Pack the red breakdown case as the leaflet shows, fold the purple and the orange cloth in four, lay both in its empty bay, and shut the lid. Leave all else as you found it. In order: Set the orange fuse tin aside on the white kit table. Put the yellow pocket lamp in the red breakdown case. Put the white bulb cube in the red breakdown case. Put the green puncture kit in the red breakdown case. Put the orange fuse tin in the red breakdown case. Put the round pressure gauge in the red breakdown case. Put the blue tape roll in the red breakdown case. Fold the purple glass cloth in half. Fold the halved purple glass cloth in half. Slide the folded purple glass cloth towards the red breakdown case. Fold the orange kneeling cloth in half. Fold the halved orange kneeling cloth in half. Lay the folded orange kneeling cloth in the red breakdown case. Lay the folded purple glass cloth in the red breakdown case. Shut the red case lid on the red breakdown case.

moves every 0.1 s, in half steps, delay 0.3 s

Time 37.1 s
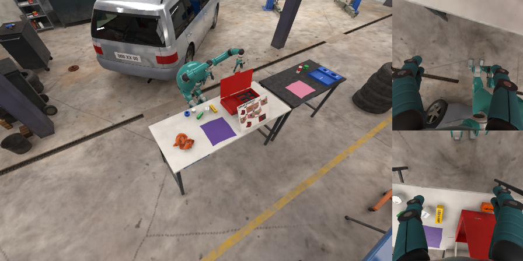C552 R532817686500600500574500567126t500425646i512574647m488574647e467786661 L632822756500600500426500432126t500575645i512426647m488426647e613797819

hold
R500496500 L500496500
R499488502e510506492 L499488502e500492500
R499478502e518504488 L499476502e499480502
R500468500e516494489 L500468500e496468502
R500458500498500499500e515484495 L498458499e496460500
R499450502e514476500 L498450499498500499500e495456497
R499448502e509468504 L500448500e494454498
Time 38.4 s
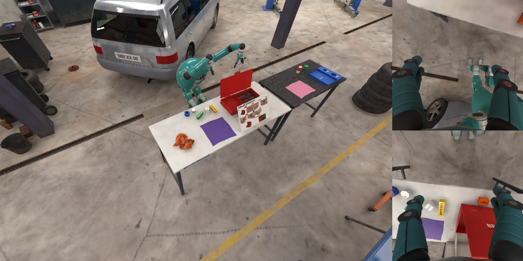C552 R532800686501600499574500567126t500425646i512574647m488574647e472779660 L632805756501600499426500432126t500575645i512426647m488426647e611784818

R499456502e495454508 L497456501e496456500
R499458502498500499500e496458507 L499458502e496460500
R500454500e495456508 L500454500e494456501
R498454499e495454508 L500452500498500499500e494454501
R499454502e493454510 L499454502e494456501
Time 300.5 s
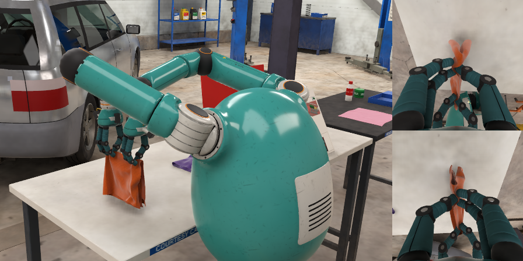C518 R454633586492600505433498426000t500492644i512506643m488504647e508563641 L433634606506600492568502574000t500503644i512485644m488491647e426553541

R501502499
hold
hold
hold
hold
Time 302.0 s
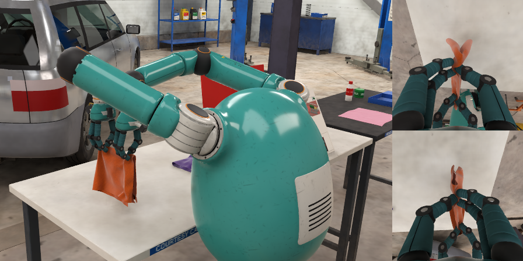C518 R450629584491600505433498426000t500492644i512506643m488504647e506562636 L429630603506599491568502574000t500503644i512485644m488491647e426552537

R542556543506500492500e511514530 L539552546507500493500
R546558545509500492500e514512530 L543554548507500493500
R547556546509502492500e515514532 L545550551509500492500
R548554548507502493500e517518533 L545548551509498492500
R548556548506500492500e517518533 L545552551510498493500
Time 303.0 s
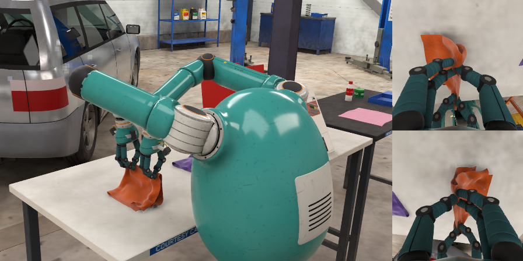C518 R470654606502599516433514427000t500492644i512506643m488504647e512569651 L449655625517599503567486573000t500503644i512485644m488491647e427566555

R554546554 L550542552
R553542549e536512537 L548538551
R549540545 L544536546
R540532539 L536528540503498500500
R534526532 L528522531
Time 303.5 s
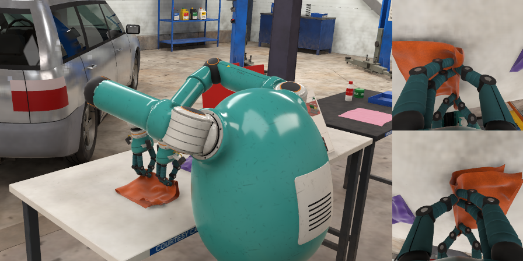C518 R483666620505598520434518427000t500492644i512506643m488504647e519574661 L462667640520598506567482572000t500503644i512485644m488491647e434576569

R530520527 L524516527
R526518523 L521516524
R518512514 L513510515
R510508505
hold
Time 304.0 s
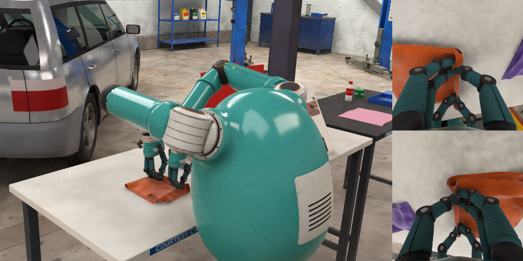C518 R492673629505598520434518427000t500492644i512506643m488504647e527576669 L471673649520598507566481573000t500503644i512485643m488491647e443584579

hold
Rt500525485i500487493m500477487 Lm500526487
Rt500515491i500495497m500487492 Lt500486491i500506498m500516492
R503504500t500495499i500510502m500508499 Lt500508499i500495501m500496498
Rt500480501i500521503m500520500 Lt500524501i500487503m500483499
Rt500477502i500522503m500524500 Lt500527502i500485503m500479500
Rt500480502i500522502m500521500 L499502499t500522502i500485504
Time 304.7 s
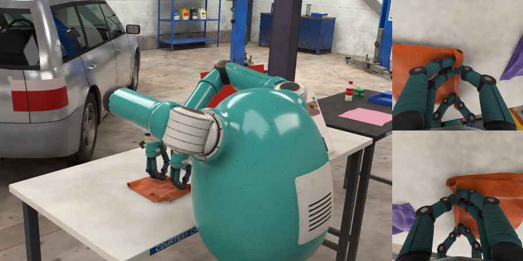C518 R493674631505598520434518427000t500492644i512506644m488504647e529577670 L472674650520598507566481573000t500503644i512485643m488491647e445585581

Rt500492501i500520502m500516500 Lt500509501i500485504
Ri500517502m500511500 Lt500502500i500487503m500494500
Rt500501500i500515502m500508500 Lt500499500i500486503m500495500
R500508500501500499500i500513503 Li500486503
Ri500512503m500503501 Li500486503m500497501
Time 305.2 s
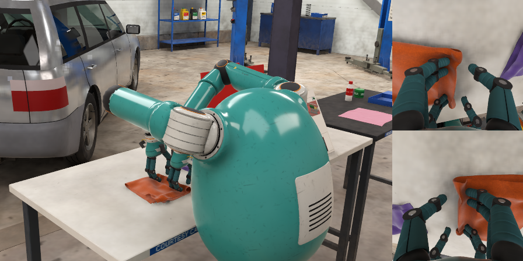C518 R493673631505598520434518427039t500470645i512524645m488527646e529577670 L472674651519598508566481573038t500530645i512477645m488473646e445585581

Rm500501501 Li500486503
Ri500512504m500500501 Li500486503m500499501
Rm500499501 Li500485503m500500501
R499504501m500499501 L497506494
R497486497i500512504m500498501 L492486494i500485503m500501500
R498464491m500497500 L488464492
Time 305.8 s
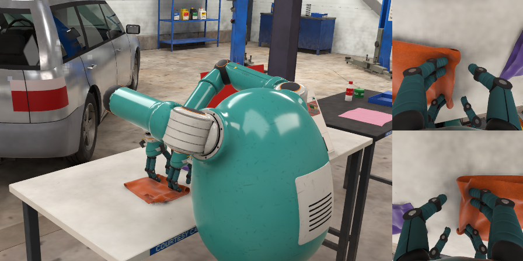C518 R493673630505598520434518427042t500471645i512528645m488532646e529577670 L472673651519598508566481573040t500529645i512474646m488470647e445585581

R496444490i500506502 L488442495m500502499
R501432489499500501500i500493499e513450496 L490432498497502500500i500506499
R510426491490500509500i500490498m500498500e542446514 L493426507488502508500i500511498
R519422494482500516500i500490497m500499500 L493422517482500516500i500511498
R520430498481500517500i500494498 L497430521479500519500i500507499
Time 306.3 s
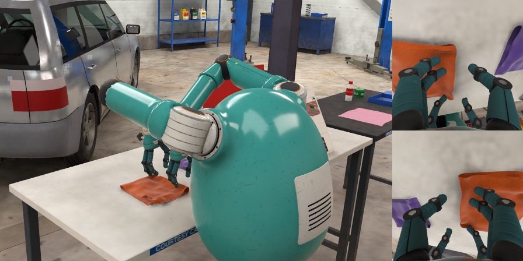C518 R493664629505598520434518427047t500471645i512540649m488529647e529572670 L469664650519598508566481573047t500529645i512460649m488471647e442580579

R518448500484500515500 L500448518482500516500
R510472499490500509500 L499472511490500509500
R503488497 L498488504496500504500
hold
hold
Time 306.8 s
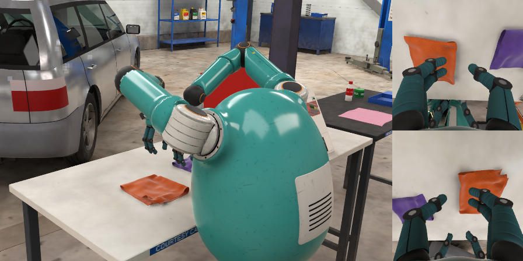C518 R497646627492600506433499426041t500471645i512529647m488528647e546561676 L468647654507600493567501574041t500529645i512471647m488472646e453571586

L500502500
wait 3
L500502500
L501504499
hold
L500502500
hold
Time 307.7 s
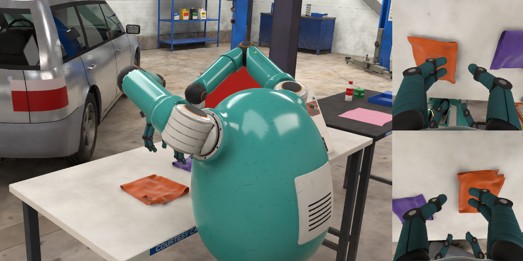C518 R497646627492600505433498426040t500471645i512528647m488528647e548560677 L468646654506600492567502574040t500529645i512472647m488472646e455571587

hold
R491524502 L500524492
R481548503 L501550483
R476564503 L500566479e488520495
R473568503 L501568477
R476570503 L503568476
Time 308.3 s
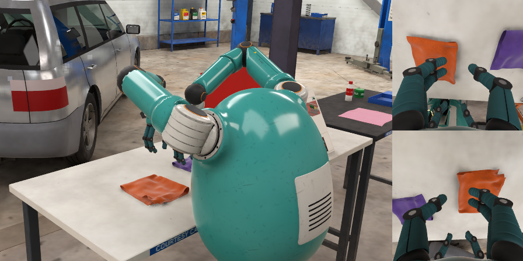C518 R496647627491600505433498426040t500471645i512528647m488528647e547561677 L468648653506600492567502574040t500529645i512472647m488472646e454571587

R479570503 L501570477
R484556503 L501556486
R491544502e486526496 L502544493
R497538500e490520495 L500538497
R500534500e493520498 L501534499500498500500
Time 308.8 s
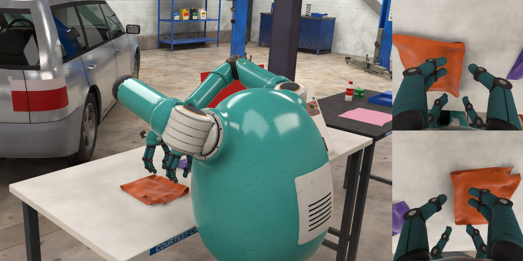C518 R490666628492600505433498426040t500471645i512528647m488528647e538574676 L468666647506599492567502574040t500529645i512472647m488472646e451578585

R500520500 L501520501
L500514500500500500500
R503508503
hold
Ri500502502
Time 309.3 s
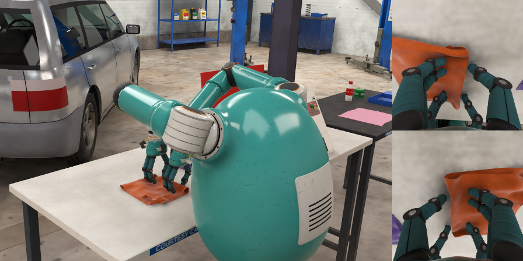C518 R488674628491599505433498426040t500471645i512527646m488528647e536580675 L468674646505600492567502574041t500529645i512472646m488472646e451583586

hold
Rt500504500i500499502m500495500 Lt500496500i500502501m500503500
Rt500505500i500497501 Lt500495500i500503501m500504500
Rt500505500m500495500 Lt500495500i500498501m500504500
Rt500505500i500497501m500495500 Lt500495500m500504500
